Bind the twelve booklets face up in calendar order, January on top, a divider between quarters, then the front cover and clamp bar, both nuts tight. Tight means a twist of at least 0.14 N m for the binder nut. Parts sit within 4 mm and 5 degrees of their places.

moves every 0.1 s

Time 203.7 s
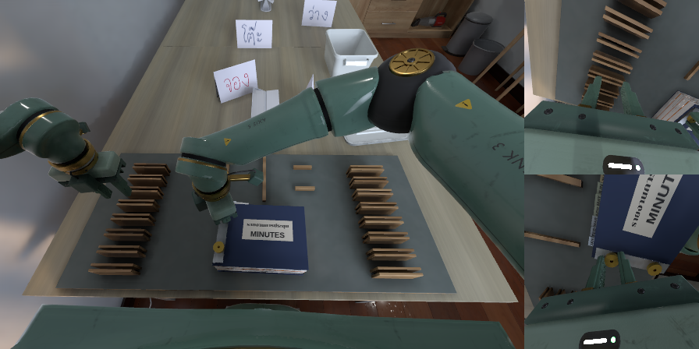C557 R476624302500600500534500406023e542539305 L413616310500600500599500513036e367537259 E502556

R500498500500553501500
R500498500500553500500
R500498500500553500500
R500498500500554500500
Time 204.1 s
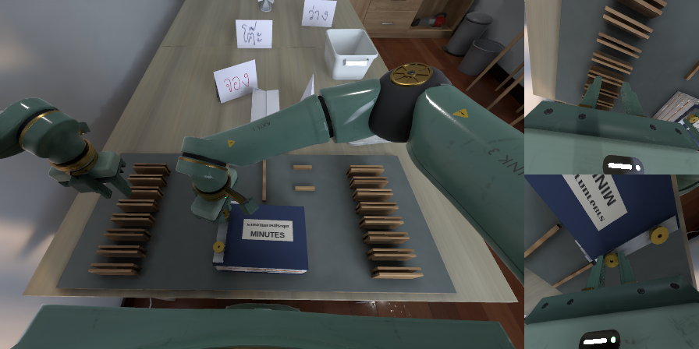C557 R476624302500600500457500410023e544543305 L413616310500600500599500513036e367537259 E502556

R500498500500554500500
R500498500501553501500
R500498500501554501500
R500498500500554500500e505516498
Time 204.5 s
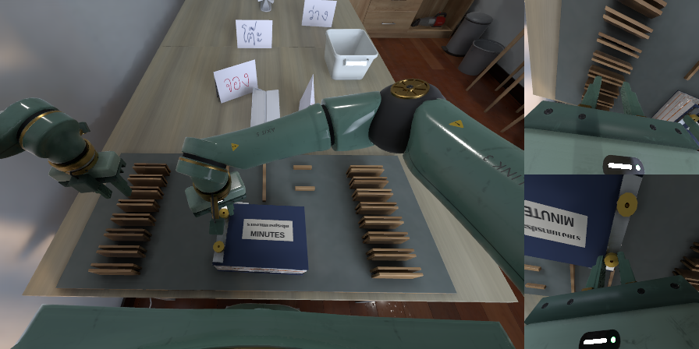C557 R476624302500600500405500468023e546548304 L413616310500600500599500513036e367537259 E502556

R500498500500554500500
R500498500500553501500
R500498500500554501500
R500498500500553501500
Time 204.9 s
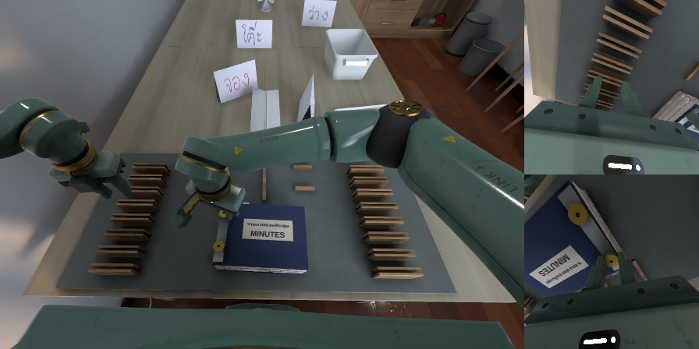C557 R476624302500600501411500546023e548555303 L413616310500600500599500513036e367537259 E502556

R500498499500553501500
R500498499500554501500
R500498499499554501500
R500498499499553501500
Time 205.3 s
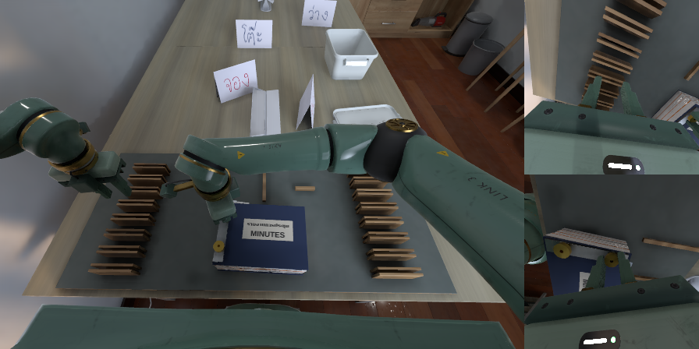C557 R476624302500600500470500595023e549562301 L413616310500600500599500513036e367537259 E502556

R500498499500554500500
R500498499500550500500
R500498499500531501500
R500498499500511501500
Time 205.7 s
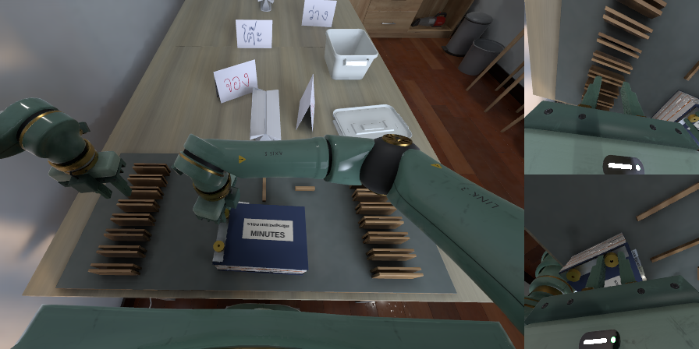C557 R476624302500600501527499596023e549567299 L413616310500600500599500513036e367537259 E502556

hold
R500498499500500500500
R500498499500500500515
R500498499500497500507
R500498499500491500500
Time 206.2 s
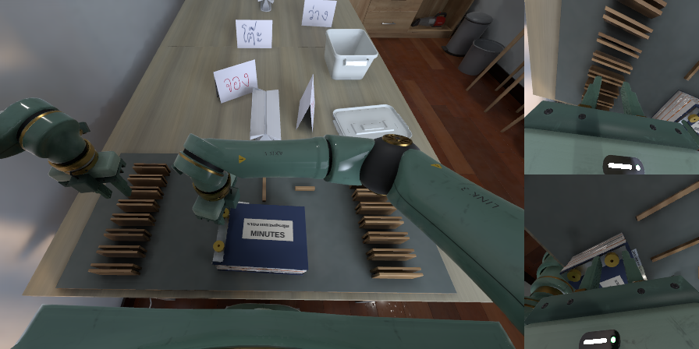C557 R476624302500600501526499597029e549567299 L413616310500600500599500513036e367537259 E502556

R500500499500474500500
R500500500500456500500
R500499500500448499500
R500499499500447499500
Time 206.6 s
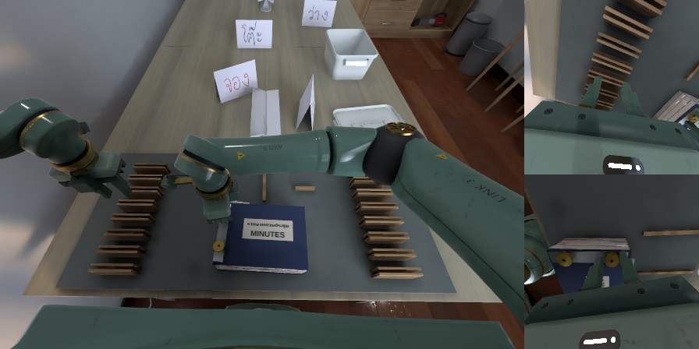C557 R476624302500600501471499596030e548562301 L413616310500600500599500513036e367537259 E502556

R500500499500447500500
R500500499500446500500
R501499500500446500500
R500499500500447499500
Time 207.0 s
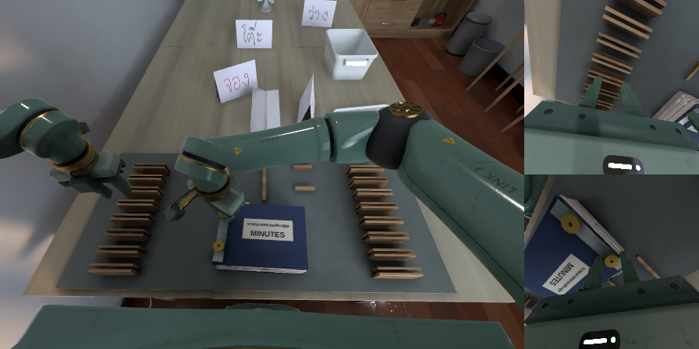C557 R476624302500600500411500546030e548555303 L413616310500600500599500513036e367537259 E502556

R500499500500447499500e497488502
R500499499500447500500
R501500499500447500500
R500500500500446500500
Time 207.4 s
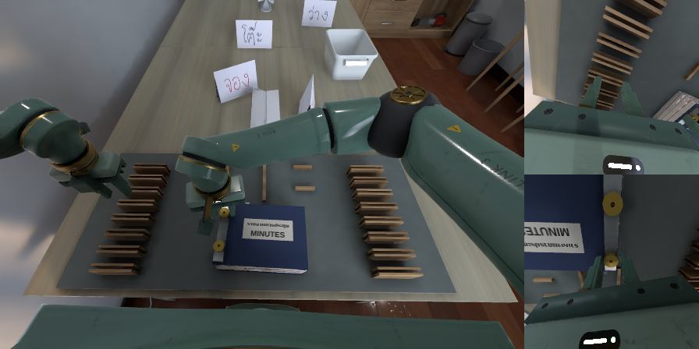C557 R476624302500600500405500470030e546550304 L413616310500600500599500513036e367537259 E502556

R500499500500446500500
R500499500500446500500
R500499499500446500500
R500499499500447500500
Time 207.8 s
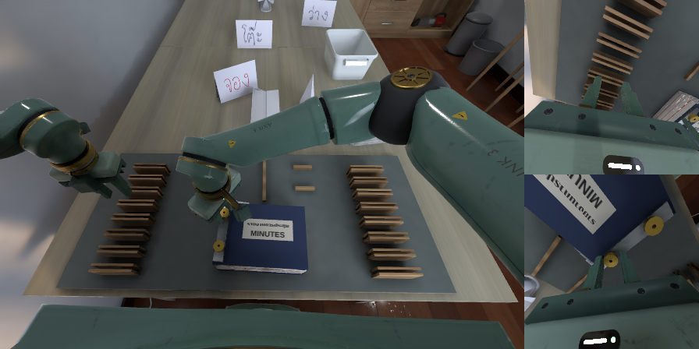C557 R476624302500600500456500410030e544544305 L413616310500600500599500513036e367537259 E502556

R500499500500447500500
R500500500500446500500
R500500499500446500500
R500499499500447500500
